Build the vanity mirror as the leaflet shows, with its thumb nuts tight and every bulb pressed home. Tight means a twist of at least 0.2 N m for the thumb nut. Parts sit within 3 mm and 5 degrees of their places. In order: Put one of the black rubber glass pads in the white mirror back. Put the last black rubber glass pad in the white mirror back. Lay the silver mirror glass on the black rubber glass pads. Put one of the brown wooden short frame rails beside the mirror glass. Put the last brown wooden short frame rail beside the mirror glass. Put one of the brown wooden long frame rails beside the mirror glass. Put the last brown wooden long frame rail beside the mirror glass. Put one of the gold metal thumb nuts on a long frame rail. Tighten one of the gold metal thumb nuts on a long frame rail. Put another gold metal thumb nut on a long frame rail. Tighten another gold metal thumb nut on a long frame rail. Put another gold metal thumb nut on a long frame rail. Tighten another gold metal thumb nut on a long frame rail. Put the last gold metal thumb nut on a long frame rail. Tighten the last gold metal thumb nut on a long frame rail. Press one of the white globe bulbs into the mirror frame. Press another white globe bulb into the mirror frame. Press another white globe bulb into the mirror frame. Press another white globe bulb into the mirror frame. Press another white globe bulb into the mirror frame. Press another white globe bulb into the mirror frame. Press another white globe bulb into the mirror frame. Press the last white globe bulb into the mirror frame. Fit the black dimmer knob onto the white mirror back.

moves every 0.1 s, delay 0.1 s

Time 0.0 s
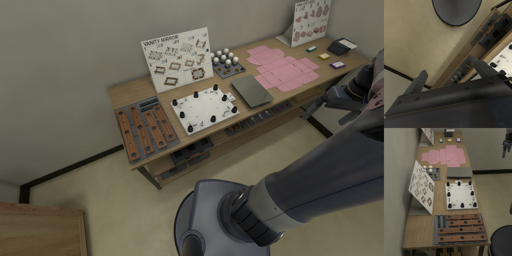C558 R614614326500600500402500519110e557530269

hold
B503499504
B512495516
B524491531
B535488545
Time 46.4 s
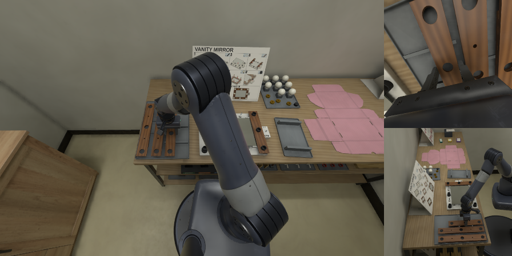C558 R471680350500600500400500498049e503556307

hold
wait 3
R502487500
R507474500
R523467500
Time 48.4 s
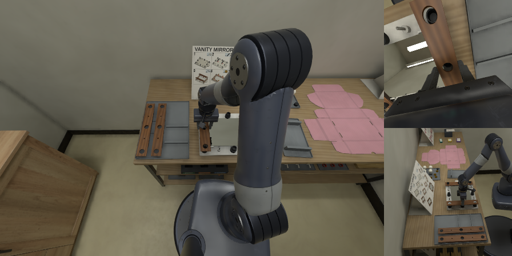C558 R514668352500600500400500498049e529543302

R499509498
R500509499
R500511499
R500512499
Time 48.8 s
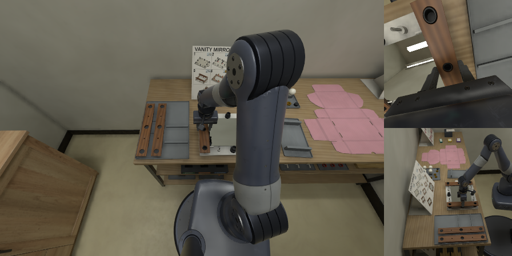C558 R514672352500600500400500499049e528545305

R500507499
hold
hold
R500501499500500500514
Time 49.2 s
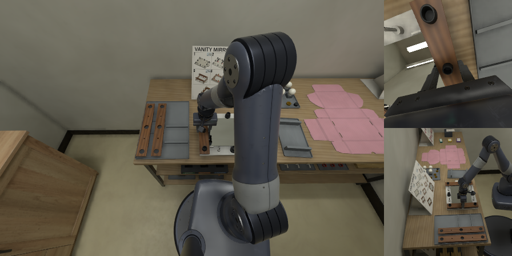C558 R514676351500600499400500499049e527546307

R500501499500500500511
R500500500
hold
R500494499
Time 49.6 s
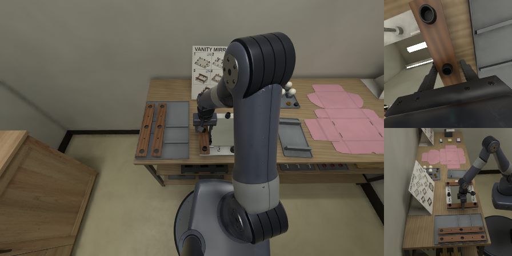C558 R514676351500600499400500499060e527546307

R498484499
R488476501
R474473503
R459478505501500500497
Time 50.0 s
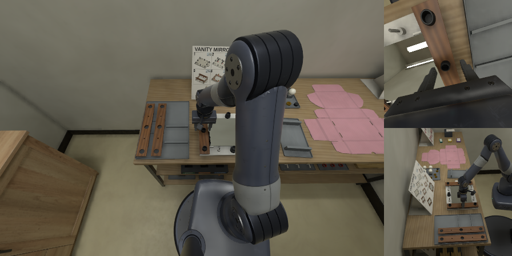C558 R511670352500600499400500499060e527544303

R448489506500500500507
R443498507
R444500507500500501500
R444499506
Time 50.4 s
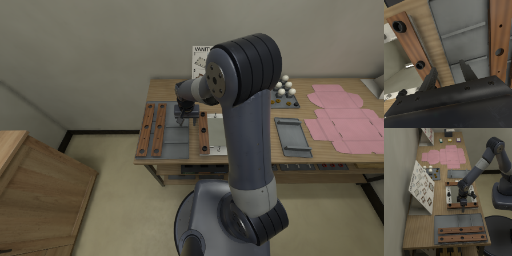C558 R490664354501600499400501499057e517546302

R443498506
R445501506
R452507507
R462512506500501501500
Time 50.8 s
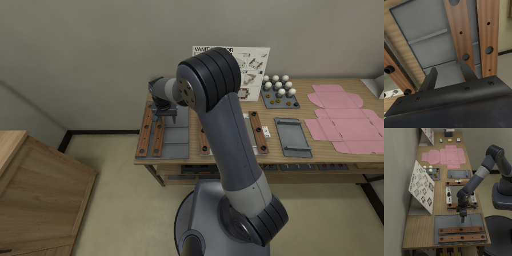C558 R465664357500600500400500499057e505553304

R478514503
R491511501
hold
hold
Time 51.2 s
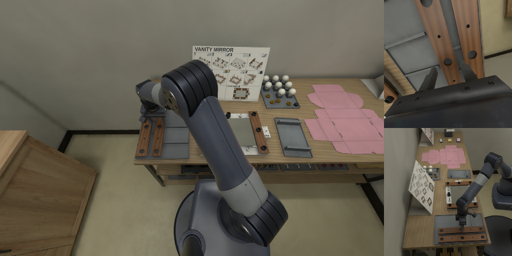C558 R453670359500600499400500500057e497561307

hold
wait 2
R502499499
hold
hold
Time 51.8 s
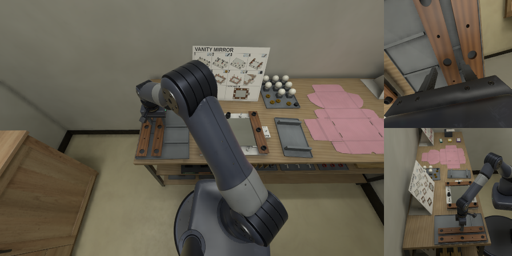C558 R453670359500600500400500500057e497560308

hold
R502507500501499500500
R502515500
R501518500
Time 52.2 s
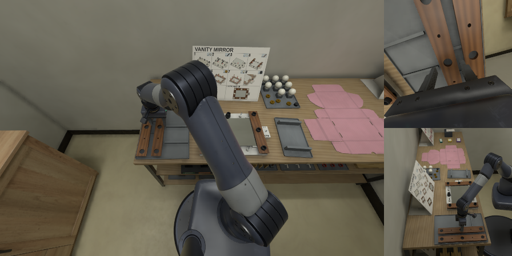C558 R454672359500600500400500499057e497561308

R500516501
R501514500
R501510500
R501505499
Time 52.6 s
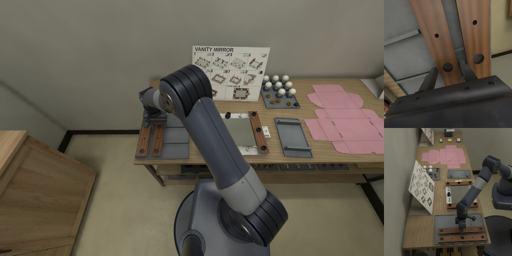C558 R454679360500600500400500499057e495565310

R501501499
hold
R501500499500500500460
R501500499500500500460
R500500499500500500460
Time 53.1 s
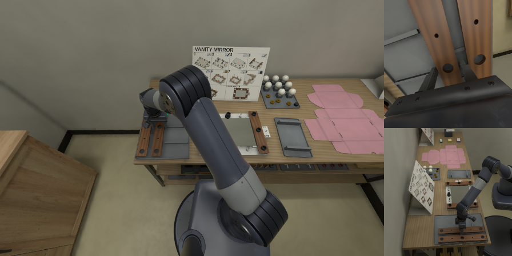C558 R454680360500600501400500499053e495566311

R500500499500500500490
R500500499500500500490
R501500499500500500490
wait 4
R502488500
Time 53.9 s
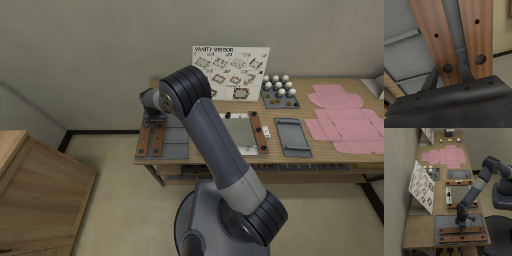C558 R454680360500600501400500499049e495566311

R506475500500501500500
R518463502500506500500
R531459505500512500500
R547471509500521500500
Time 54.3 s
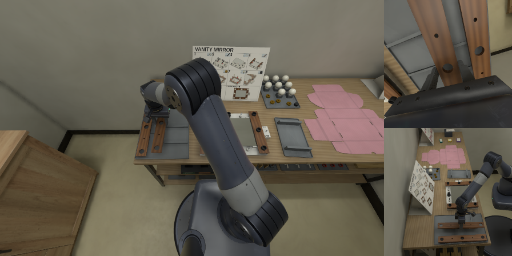C558 R459669361500600501400500505049e499560308

R561486512500528500500
R564496512500530500500
R564499512500531500500
R563500512500531500500
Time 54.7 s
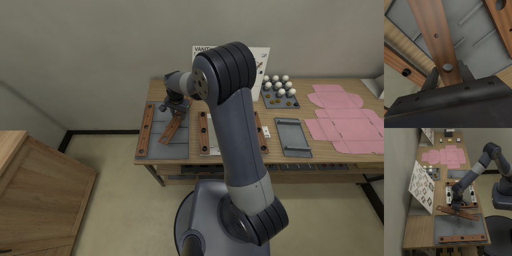C558 R485663366500600500411500545049e513551307

R563500511500531499500
R564499512501531499500
R565499513501531499500
R565500512500531500500
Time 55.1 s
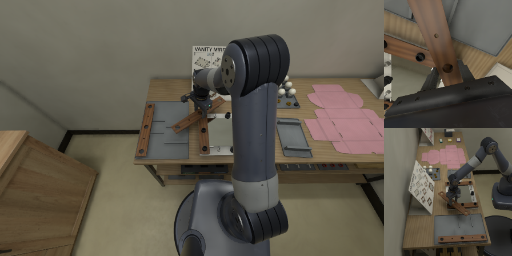C558 R512663371500600501442500581049e526548310

R565501510500531500500
R563500510500529499500
R560499511500527499500
R543504508501519500500
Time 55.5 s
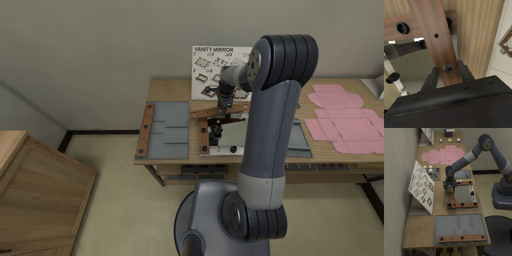C558 R540664377500600500485500599049e540549313

R524509504501509500500
R510507501500503499500
R503502500
hold
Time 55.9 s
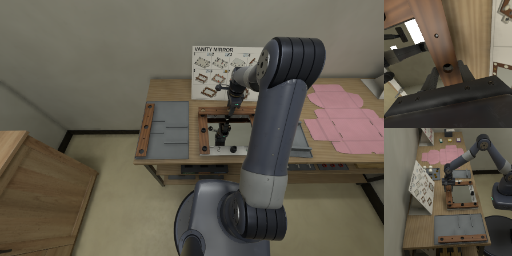C558 R550667379501600500498500600049e546552315

hold
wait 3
R499499499
hold
hold
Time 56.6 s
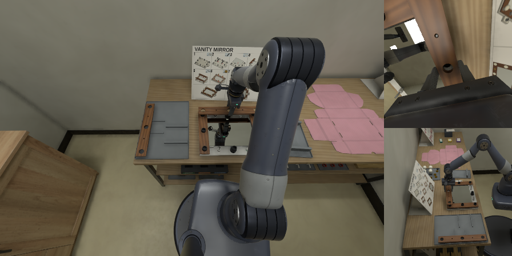C558 R550667379501600500498500600049e546552315

hold
R501502498500501500500
R502505496500501501500
R502506497
R501506498
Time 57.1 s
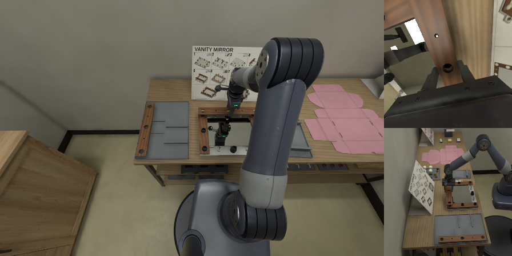C558 R550668378500600500499500600049e546552316

R500508498
R500510498
R500511499
R500510499
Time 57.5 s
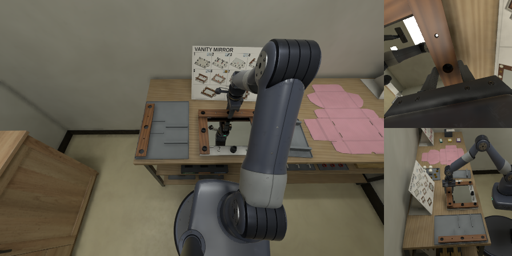C558 R550672378500600500499500600049e546554318

R500505499
R500501499
hold
hold
R500500499500500500515
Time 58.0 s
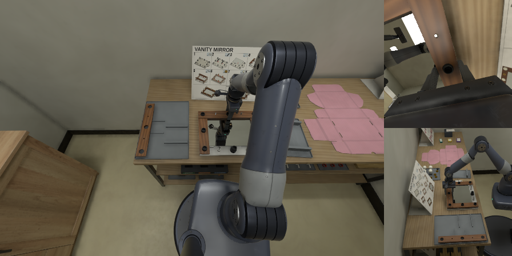C558 R550675378500600500499500600049e546555319

R500500499500500500510
hold
hold
R500493499
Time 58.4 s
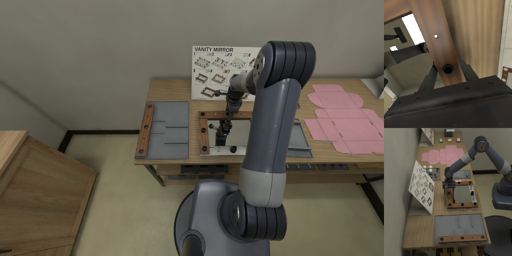C558 R550675378500600500499500600059e546555319

R498483499
R484479497500494500500
R462484492500484500500
R446490489500478500497
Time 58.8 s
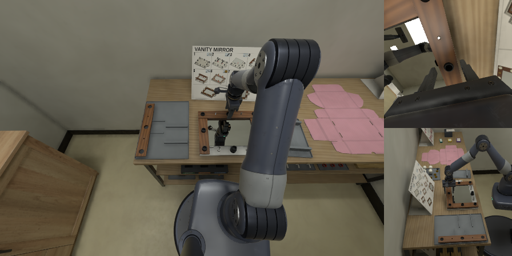C558 R547670377500600500495500600059e544552316

R441496488500476500507
R438499488500475500500
R438499489500475501500
R435499489500474501500
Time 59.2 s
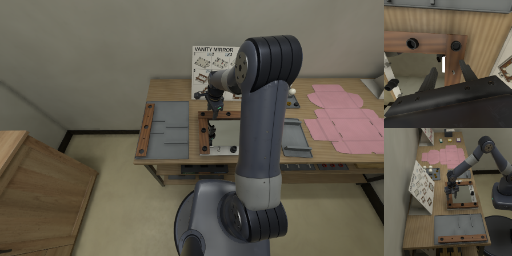C558 R522667372501600500461500592056e532550312

R435500489500474501500
R436500489500475501500
R436500489500475501500
R438499490500475500500
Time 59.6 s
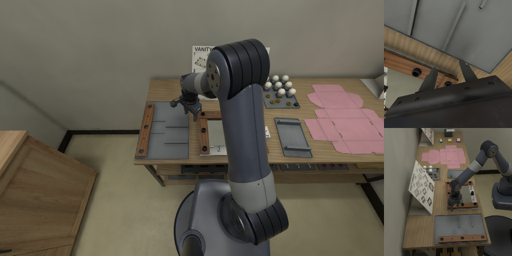C558 R493667368500600500428500570056e518551310

R439499491500475500500
R437498492500474501500
R438499491499475501500
R439501490500476501500
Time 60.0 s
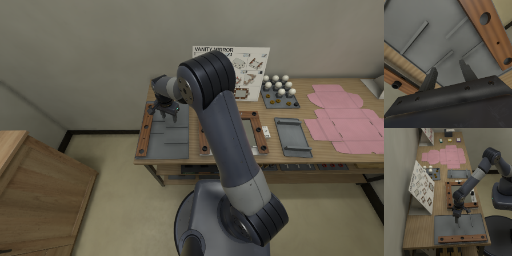C558 R465667364500600501407500537056e504557309

R440501490500476501500
R450503491500480500500
R468509494500488500500
R485509497500495501500
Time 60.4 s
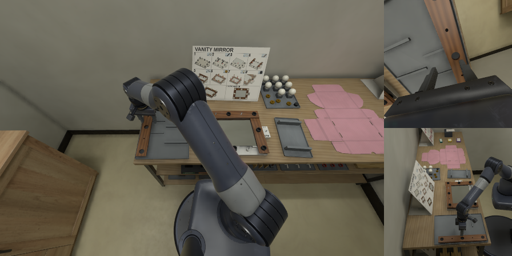C558 R440668360501600500400501503056e491566307

R495504499500498501500
hold
R502500499
hold
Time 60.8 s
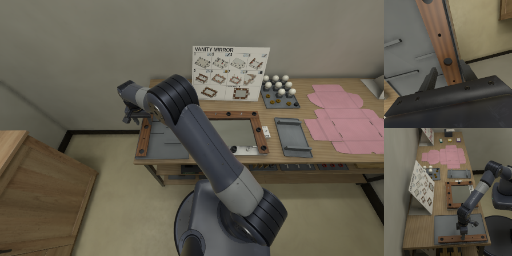C558 R436671359500600500400500498056e488570308

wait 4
R501499500
hold
hold
R501499499
R501500499
R500506499
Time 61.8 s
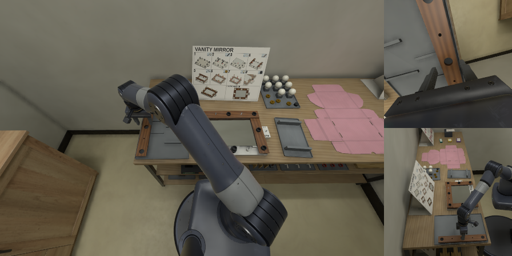C558 R436671359500600500400500498056e488569308

R500514500500501500500
R500517500
R500514499
R500512499
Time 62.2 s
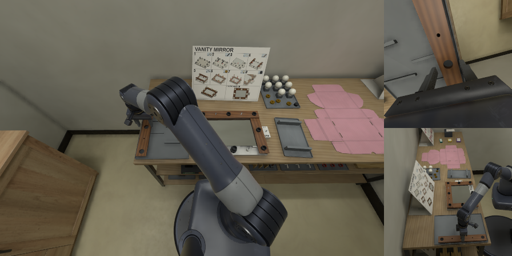C558 R436676359500600500400500499056e487572309

R500509499
R501505500
hold
hold
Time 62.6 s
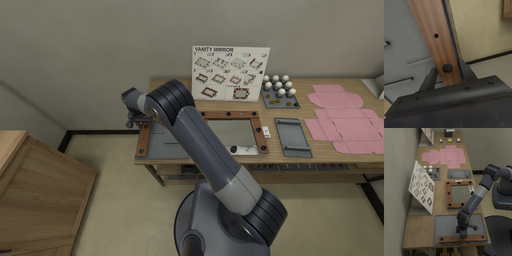C558 R435680359500600500400500499056e486575310

R500499499500500500460
R500499499500500500460
R501499499500500500460
R501499499500500501490
